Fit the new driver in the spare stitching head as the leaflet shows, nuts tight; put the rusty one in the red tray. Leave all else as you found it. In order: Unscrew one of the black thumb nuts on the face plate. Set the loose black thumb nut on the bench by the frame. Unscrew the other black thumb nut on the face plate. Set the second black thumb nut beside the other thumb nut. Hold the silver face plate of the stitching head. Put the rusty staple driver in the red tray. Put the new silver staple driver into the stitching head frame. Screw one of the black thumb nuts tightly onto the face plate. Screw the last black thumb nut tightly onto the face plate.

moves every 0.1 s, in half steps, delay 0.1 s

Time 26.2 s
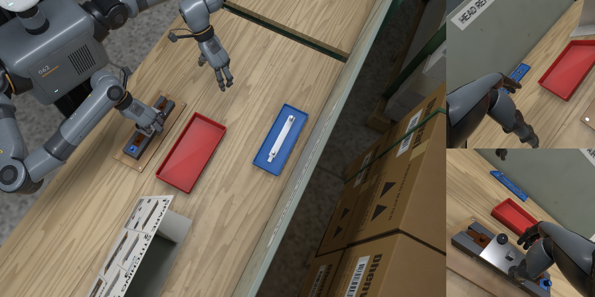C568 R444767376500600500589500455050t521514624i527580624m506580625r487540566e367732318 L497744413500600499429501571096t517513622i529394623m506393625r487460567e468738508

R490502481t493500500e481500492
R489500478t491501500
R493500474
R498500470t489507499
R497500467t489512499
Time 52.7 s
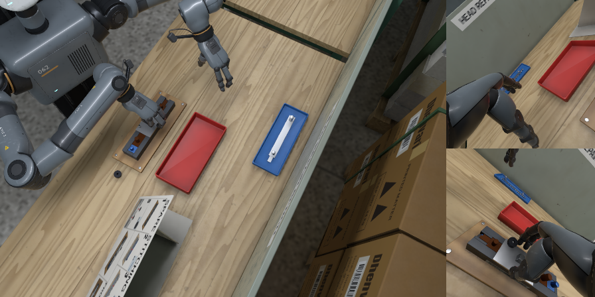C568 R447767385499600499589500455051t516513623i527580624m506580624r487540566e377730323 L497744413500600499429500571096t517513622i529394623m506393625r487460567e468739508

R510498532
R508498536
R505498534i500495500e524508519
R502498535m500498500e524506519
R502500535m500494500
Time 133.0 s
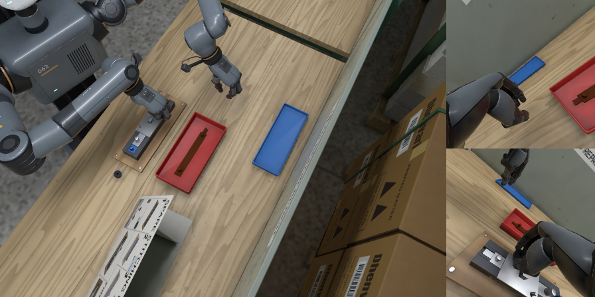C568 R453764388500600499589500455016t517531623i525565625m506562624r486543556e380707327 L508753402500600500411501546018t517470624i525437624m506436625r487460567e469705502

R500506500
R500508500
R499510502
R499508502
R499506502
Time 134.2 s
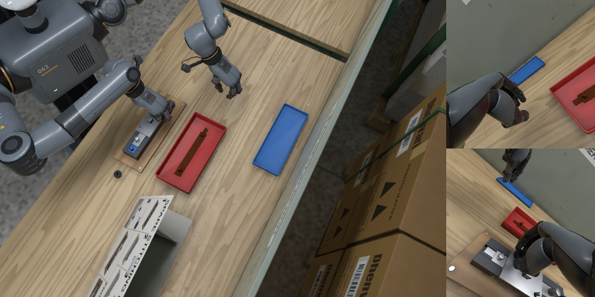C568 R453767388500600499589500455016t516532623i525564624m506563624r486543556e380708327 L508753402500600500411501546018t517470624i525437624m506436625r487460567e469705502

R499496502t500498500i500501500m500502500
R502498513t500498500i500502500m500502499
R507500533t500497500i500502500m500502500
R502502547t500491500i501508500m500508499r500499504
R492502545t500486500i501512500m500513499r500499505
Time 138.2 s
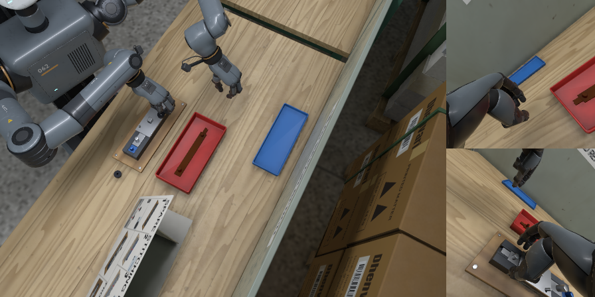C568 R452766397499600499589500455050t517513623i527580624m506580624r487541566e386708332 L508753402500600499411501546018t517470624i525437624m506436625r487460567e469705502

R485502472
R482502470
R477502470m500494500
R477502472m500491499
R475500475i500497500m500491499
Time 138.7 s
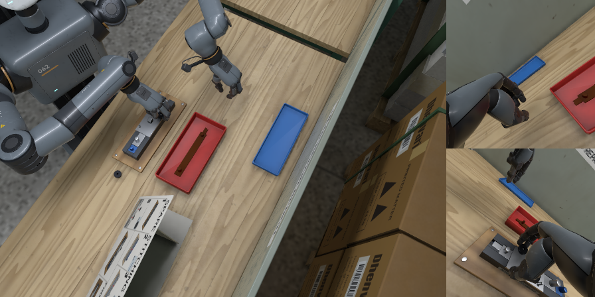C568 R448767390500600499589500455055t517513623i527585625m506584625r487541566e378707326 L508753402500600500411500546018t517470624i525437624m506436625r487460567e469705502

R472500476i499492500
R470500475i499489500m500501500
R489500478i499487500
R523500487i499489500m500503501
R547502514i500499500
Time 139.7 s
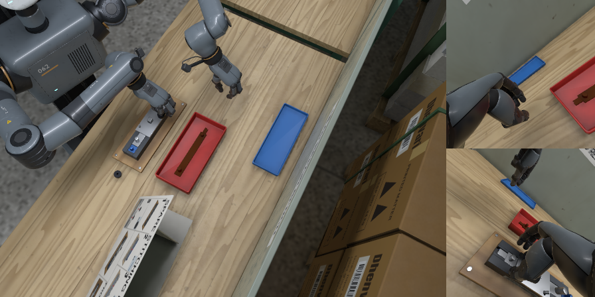C568 R453767396499600499589500455050t517513623i527580625m506580624r487541566e386707332 L508753402500600499411501546018t517470624i525437624m506436625r487460567e469705502

R484498478
R487500473
R482502470
R477502470m500494499
R476500473m500492499
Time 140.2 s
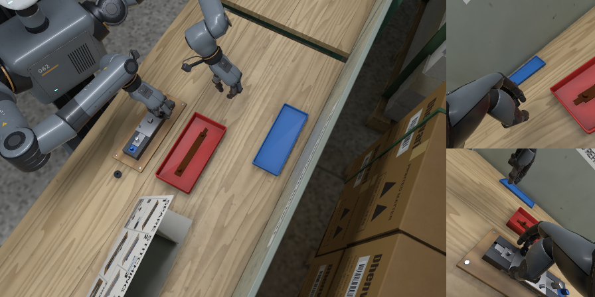C568 R449767391500600499589500455053t517513623i527581625m506586625r487541566e380707327 L508753402500600499411500546018t517470624i525437624m506436625r487460567e469705502

R474500477i500497500m500492499
R474500477i499492500m500496500
R474500477i499489500m500501500
R490500481i499487500
R522500489i499489500
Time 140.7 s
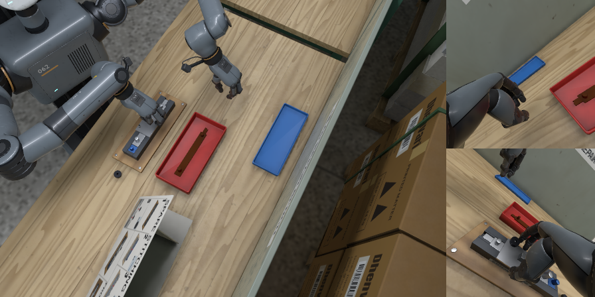C568 R444767384500600499589500454051t517513623i527582625m506578624r487541566e373707322 L508753402500600500411501546018t517470624i525437624m506436625r487460567e469705502

R535502494i500497500
R522502498i500503500
hold
Ri500503500
hold
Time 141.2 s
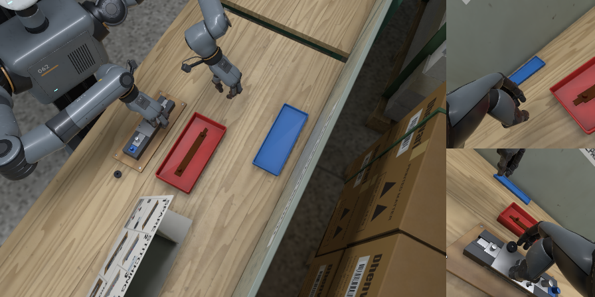C568 R449767383499600499589500455049t517513623i526578625m506579624r487541566e375707323 L508753402500600500411501546018t517470624i525437624m506436625r487460567e469705502

Ri500501500
R503500504
R511500522
R520500540
R527500548e546508533
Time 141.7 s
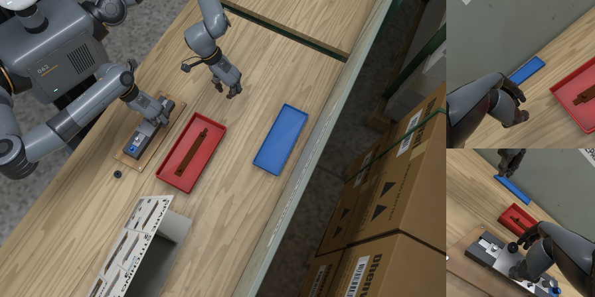C568 R450767386499600499589500455050t517513623i527580625m506579624r487541566e379707326 L508752402500600500411501546018t517470624i525437624m506436625r487460567e469705502

R525502547
R508500540
R490500531
R482498509
R481498485
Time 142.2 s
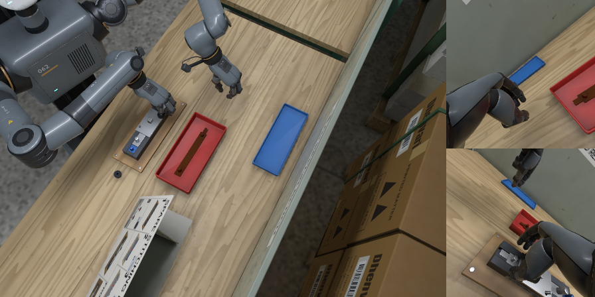C568 R453767396499600499589500454050t517513623i527580625m506579624r487541566e386708332 L508753402500600500411501546018t517470624i525437624m506436625r487460567e469705502

R483498473
R484500471m500499500
R480500469
R477500472m500493500
R474500477m500492499
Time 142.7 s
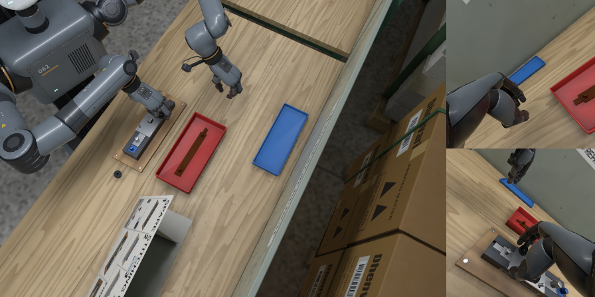C568 R449766390500600499589500455054t517513623i527582625m506585625r487541566e379708326 L508753402500600499411500546018t517470624i525437624m506436625r487460567e469705502

R470502475m500493499
R473502474i499490500m500499500
R479500475i499487500m500502500
R508500484i499487500
R538500497i500495500
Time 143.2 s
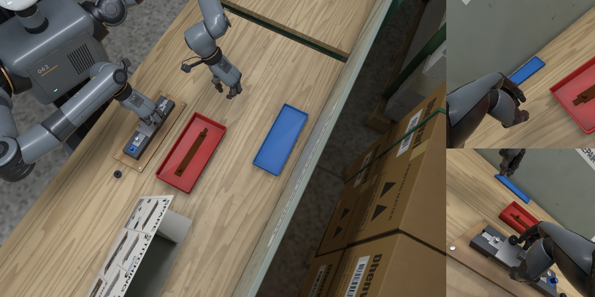C568 R444766384500600499589500455049t517513623i526579625m506579624r487541566e373708322 L508752401500600500411501546018t517470624i525437624m506436625r487460567e469705502

R555500538i500502500
R550498572i500504500
R522498570
R493500544i500502500
R482500509
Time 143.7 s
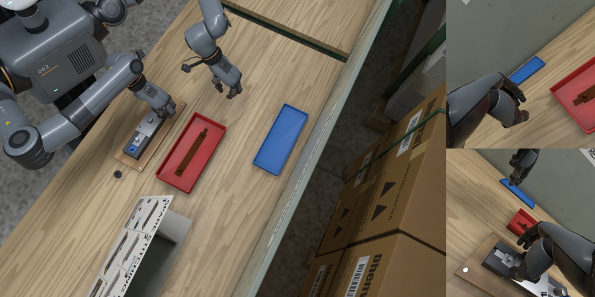C568 R454766396499600499589501455050t517513623i526579625m506580624r487541566e386707332 L508753402500600499411501546018t517470624i525437624m506436625r487460567e469705502

R482500483
R485500474
R484502471m500499500
R481502472m500495500
R478500473m500493500
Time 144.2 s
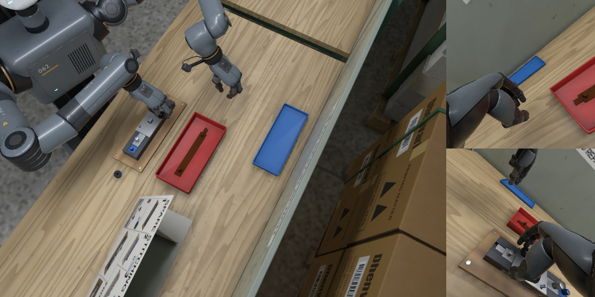C568 R450767392500600499589500455053t517513623i527580625m506586625r487541566e380707327 L508753402500600499411500546018t517470624i525437624m506436625r487460567e469705502

R476500476m500492499
R474502477i500495500m500493499
R472502476i499491500m500499500
R478500477i499488500m500502500
R507500486i499488500
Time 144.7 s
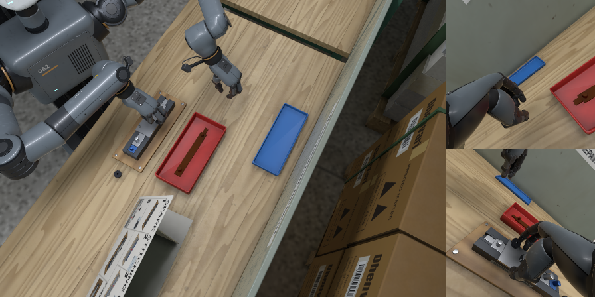C568 R445767386500600499589500455053t517513623i527587625m506577624r487541566e374707323 L508753402500600499411500546018t517470624i525437624m506436625r487460567e469705502

R538498500
R552500539i500501500
R546500572i500503500
R518498568i500504500e554504544
R493498544i500502500
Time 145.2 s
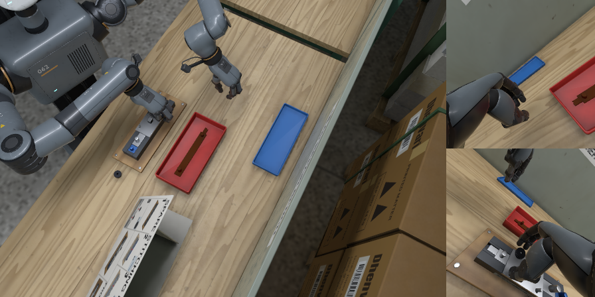C568 R454767393499600499589501455049t517513623i526578625m506580624r487541566e385708331 L508753402500600500411500546018t517470624i525437624m506436625r487460567e469705502

R482498509
R483500482
R485500472
R485502469m500498500
R480502469m500495500
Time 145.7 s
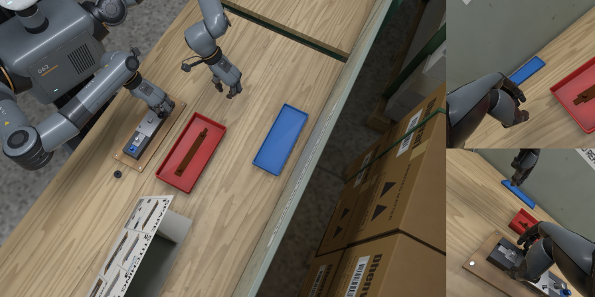C568 R451766393500600499589500455053t517513623i527580625m506585625r487541566e382708328 L508753402500600499411500546018t517470624i525437624m506436625r487460567e469705502

R477502472m500492500
R475502475m500491499
R473502474m500493499
R473502474i499490500m500499500
R481502476i499488500m500502500
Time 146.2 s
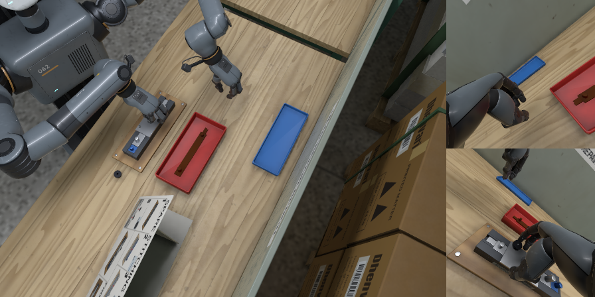C568 R446767386500600499589500455053t517513623i527588625m506577624r487541566e374707323 L508753402500600499411500546018t517470624i525437624m506436625r487460567e469705502

R508500484i499488499m500503500
R538500500i500496500m500502500
R554502540i500502500
R549500574
R523498571i500503500
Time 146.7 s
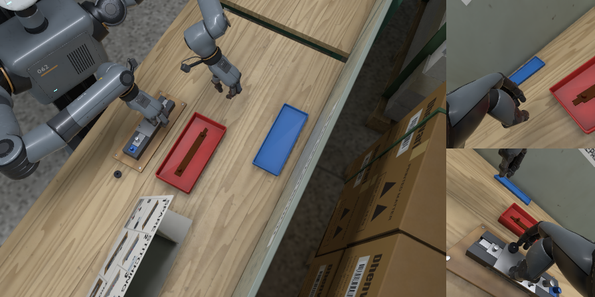C568 R452767389499600500589501455049t517513623i526578624m506580624r487541566e383708329 L508753401500600500411501546018t517470624i525437624m506436625r487460567e469705502

R494498545
R480498508
R480500483
R485502474
R485502472
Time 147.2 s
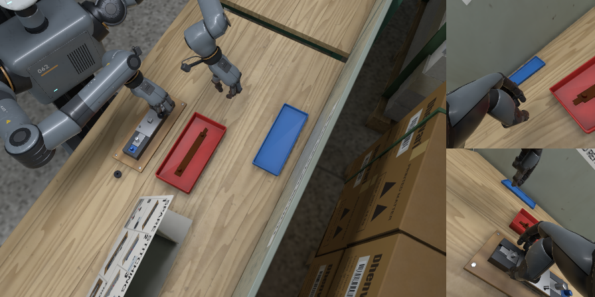C568 R451767395500600499589500455051t517513623i527580624m506581625r487541566e384707331 L508752402500600499411501546018t517470624i525437624m506436625r487460567e469705502

R481502472
R477502472m500493499
R473502474m500492499
R472502476m500493499
R472500476i499491500m500498500
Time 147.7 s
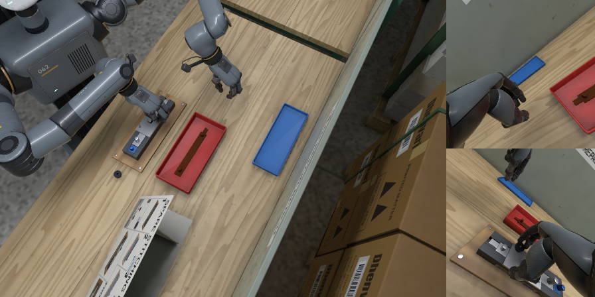C568 R447767388500600499589500455054t517513623i527589624m506579624r487541566e376707324 L508753402500600499411500546018t517470624i525437624m506436625r487460567e469705502

R478500477i499487500m500501500
R506500485i499487500m500502500
R534498491
R531500496i500501500
Ri500504500
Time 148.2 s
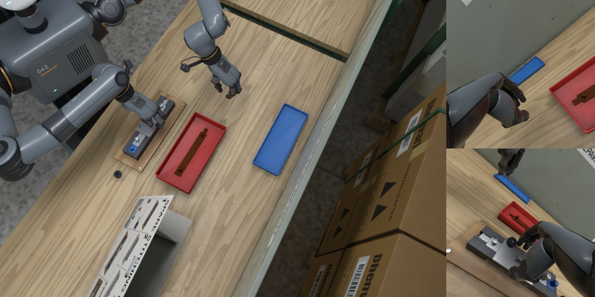C568 R448767383499600499589500454048t517513623i526576624m506579624r487541566e375707323 L508752402500600499411501546018t517470624i525437624m506436625r487460567e469705502

hold
R498498499
R503498504
R512500520
R520500540
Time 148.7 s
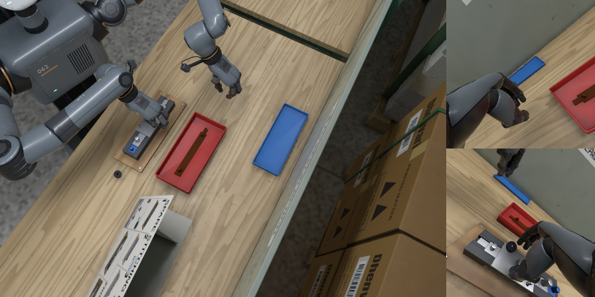C568 R449767384499600499589500454050t517513623i527580624m506580624r487541566e377707325 L508752402500600500411501546018t517470624i525437624m506436625r487460567e469705502

R524500549e546506533
R521500550
R507500542
R491500529
R483500507
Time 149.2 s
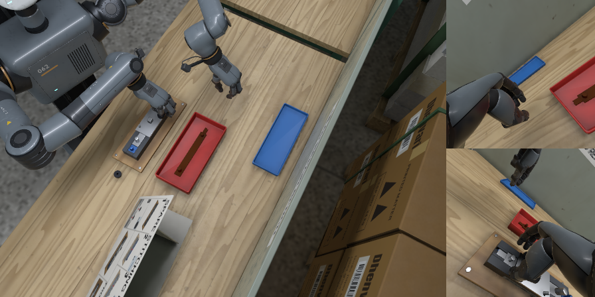C568 R453767396499600499589500455050t517513623i527580624m506580624r487541566e386708332 L508753402500600500411501546018t517470624i525437624m506436625r487460567e469705502

R482500486
R485500474
R483500468m500499500
R478500465m500496500
R476500469m500493500
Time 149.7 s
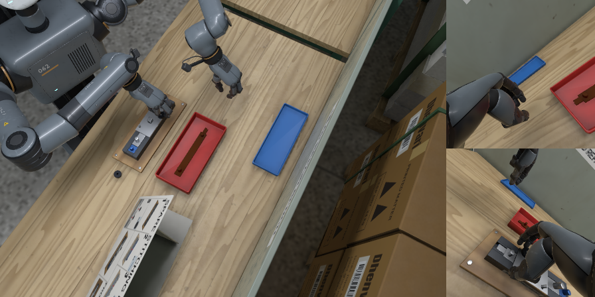C568 R450767392500600499589500455053t517513623i527580624m506587625r487541566e380708327 L508753402500600499411500546018t517470624i525437624m506436625r487460567e469705502

R474500473m500491499 L496498498
R471502473m500492499
R472502472i499490500m500497499 L498498499
R477502474i499486500m500501500
R507502486i499486500m500503500
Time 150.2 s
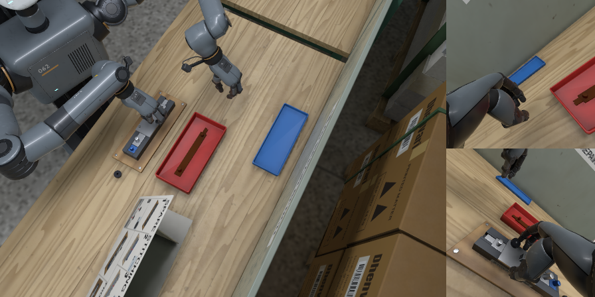C568 R444767385500600499589500455051t517513623i527584624m506577624r487541566e373707322 L508753401500600500411501546018t517470624i525437624m506436625r487460567e469705502

R539502496499498502500i500495500
R542502506499486502500i500502500
R530502516500472500500i500504500
R517500518501464498500i500504500 L497498501
R514500516501464498500 L497498501
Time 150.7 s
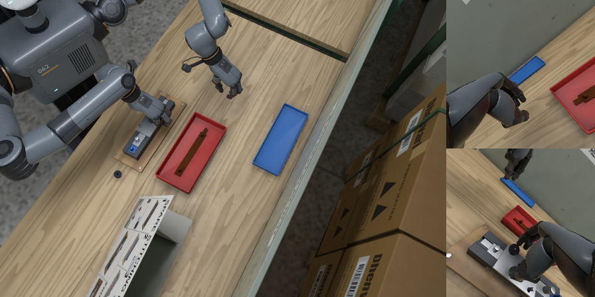C568 R452767386499600499595501468050t517513623i526579624m506580624r487541566e375709323 L508753402500600499411501546018t517470624i525437624m506436625r487460567e469705502

R510500510501466498500 L498500499
R506500506500468500500
R502500501500480500500
hold
L500498500
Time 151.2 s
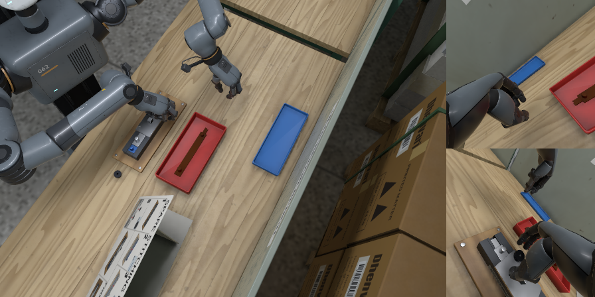C568 R454767387500600499600500493050t517513623i527580624m506580624r487541566e373711321 L508753402500600500411501546018t517470624i525437624m506436625r487460567e469705502

hold
hold
hold
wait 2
Rt500503500i500497500m500498500
Rt500505500i500495500m500496500
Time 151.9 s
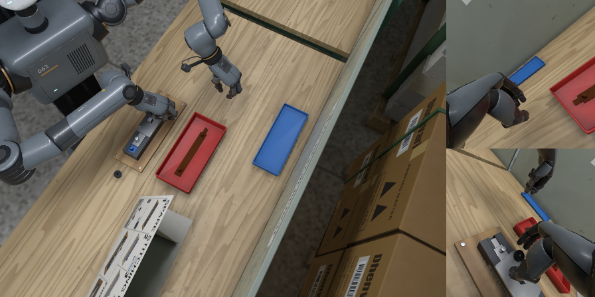C568 R454767388500600499600500493049t517514623i527579624m506580624r487541566e373711321 L508752402500600499411501546018t517470624i525437624m506436625r487460567e469705502

Rt500505500m500496500
Rt500504500i500496500m500496500
Rt500504500i500496500m500496500
Ri500496500m500496500
Rt500503500i500496500m500496500
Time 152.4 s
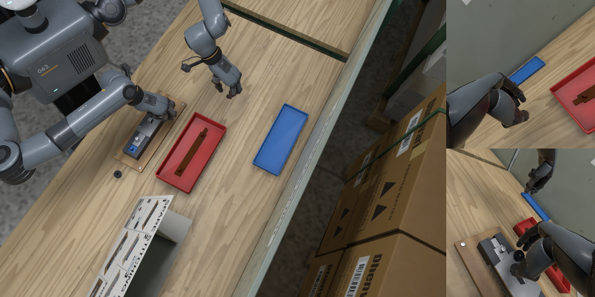C568 R454767387500600499600500493036t517520623i526572624m506573624r487541566e373711321 L508752402500600500411501546018t517470624i525437624m506436625r487460567e469705502

Rt500503500i500496500m500496500
Rt500503500i500496500m500496500
Rt500503500i500496500m500496500
Rt500503500i500496500m500496500
Rt500504500i500496500m500496500
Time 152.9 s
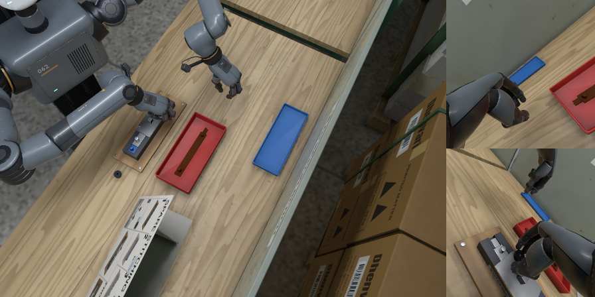C568 R454767388500600499600500493026t517524623i525566624m506567624r487541566e373711321 L508752402500600500411501546018t517470624i525437624m506436625r487460567e469705502

Ri500496500m500496500
Rt500504500i500501500m500496500
Rt500504500i500501500m500496500
Rt500504500m500501500
Rt500505499i500496499m500497499
Rt502518494i499490497m500490496r500500498
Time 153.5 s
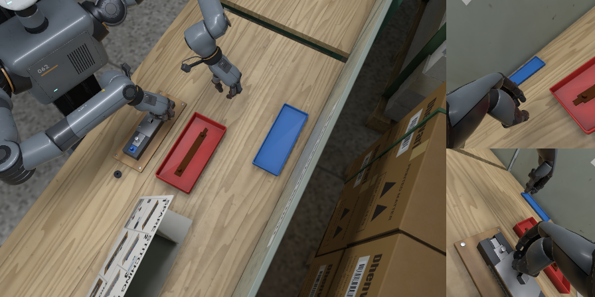C568 R454767388500600499600500493018t517530623i525564624m506564624r487541566e373711321 L508752402500600500411501546018t517470624i525437624m506436625r487460567e469705502

Rt503528489i499484495m500484493r500500497
Rt502522492i499488497m500488495
Rt503524491i499487496m500487494r500500497
Rt504527489i499486495m500485493r500500497
Rt505531486i499484494m500484492
Rt505532486m500483492r500500497
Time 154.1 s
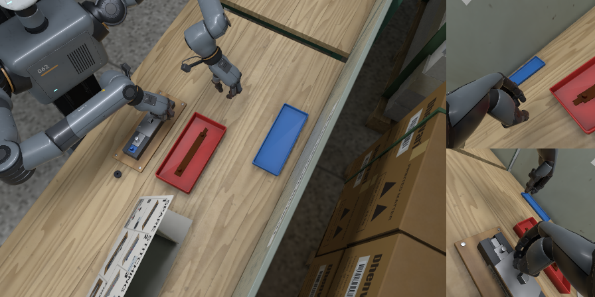C568 R454767388500600499600500493015t516531623i525562624m506562624r487541561e373711321 L508752402500600500411501546018t517470624i525437624m506436625r487460567e469705502

Ri499484494
R501500498500514500500r500501497
R502500496500528500500
R502500496500534500500
R502500496500534500500r500501499
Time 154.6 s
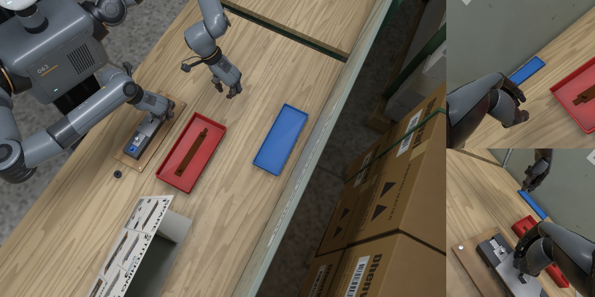C568 R454767388500600499598500480015t515531623i525562624m506562624r487542558e375710323 L508752402500600499411501546018t517470624i525437624m506436625r487460567e469705502

R502500496500528500500
R499500497500518500500
R499500497500514500500t508532485
R500500496500514500500
R499500497500514500500
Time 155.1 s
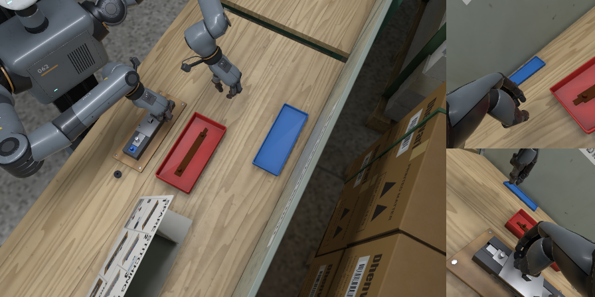C568 R454767388500600500592500461015t514531623i525562624m506562624r486542557e379708326 L508752402500600499411501546018t517470624i525437624m506436625r487460567e469705502

R499500497499512502500
R499500497499512502500t509532486
R499500497500512500500
R499500497500514500500
R499500497500514500500t510533486
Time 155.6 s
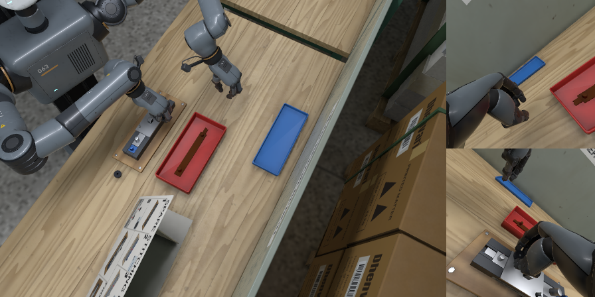C568 R454767388500600500588500452015t514531623i525562624m506562624r486542557e381708328 L508752402500600499411501546018t517470624i525437624m506436625r487460567e469705502

R501500498500512500500
R501500498500512500500
R500500500500500500500
R500500500500494500500
Rt511533485
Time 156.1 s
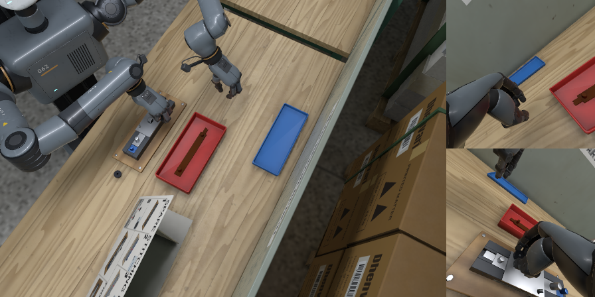C568 R454767388500600500585500447015t515531623i525562624m506562624r486542557e382708328 L508752402500600499411501546018t517470624i525437624m506436625r487460567e469705502

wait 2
Rt508529488i499486495m500486494
R500498500t503513496i499494498m500494497
Rt499500500i500501500m500501500
R500496500t500499500i500501500
R497480501t500499500i500502500m500501500
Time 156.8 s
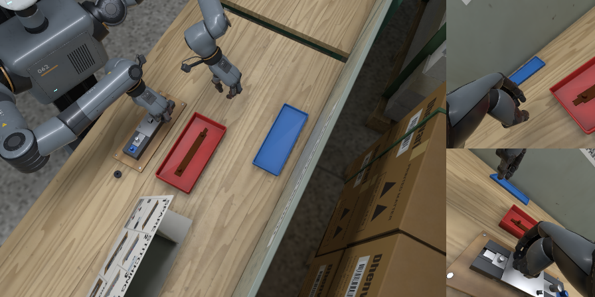C568 R454767388500600500585500448019t515528623i525564624m506563624r486542557e382707328 L508752402500600500411501546018t517470624i525437624m506436625r487460567e469705502

R493462496t501499500i500502500m500502500
R479464471t500496500i500504500m500504500
R461476441500498500500t501491500i501509500m500510500r500499505
R448490423500496500500i501507500r500498506
R441496415499496502500r500498507
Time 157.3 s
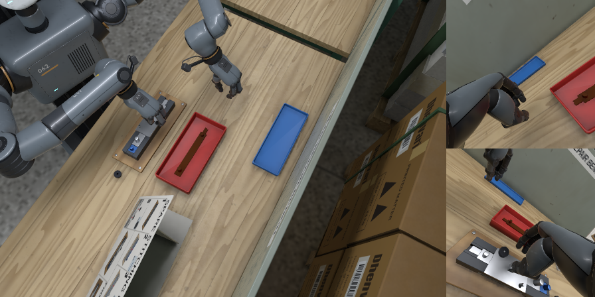C568 R446760377500600500586499449035t516521623i526572624m506572624r487541561e369705321 L508753402500600499411501546018t517470624i525437624m506436625r487460567e469705502

R440500412501496503500i500502500r500499505
R440500412501496503500
R440500412500496500500r500500502
R439500411500496500500
R437500410
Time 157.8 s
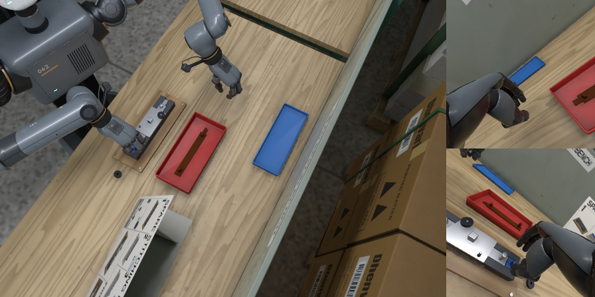C568 R430760353500600500588500452038t517519623i526574624m506574624r487540566e336706312 L508752402500600499411501546018t517470624i525437624m506436625r487460567e469705502

R439504414499498502500
R447520425499496502500
R457536441
R476544469
R493542492
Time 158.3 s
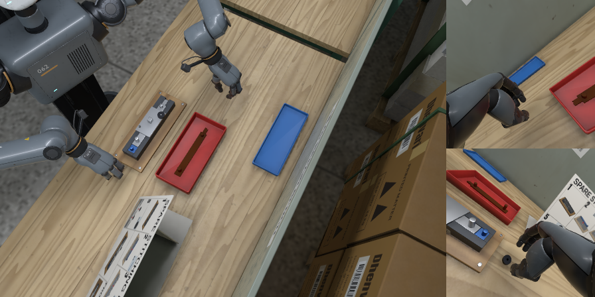C568 R417766336499600500589500454038t516519623i526574624m506574624r487540566e313707316 L508752402500600499411501546018t517470624i525437624m506436625r487460567e469705502

R499526502
hold
R500500500500500500500
hold
hold
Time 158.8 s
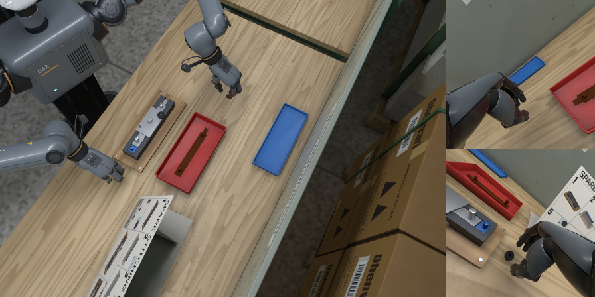C568 R417770336499600499589501454038t516519623i526574624m506574624r487540566e314709316 L508752402500600500411501546018t517470624i525437624m506436625r487460567e469705502

hold
hold
R505510503
R511522506
R512532504
R512536504
